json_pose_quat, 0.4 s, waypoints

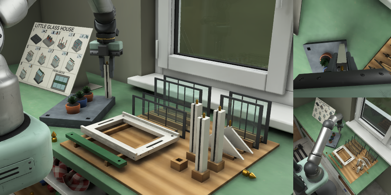R 597 369 902, 0 0 -100, 56 -83 0, 22. Camera -117 -582 1209, 66 68 -32, 72 -69 0
{"arm": {"position": [0.597, 0.369, 0.902], "rotation": [0.000, 0.956, 0.293, 0.001], "gripper": 0.022}}

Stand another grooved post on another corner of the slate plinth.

{"arm": {"position": [0.597, 0.369, 0.913], "gripper": 0.036}}
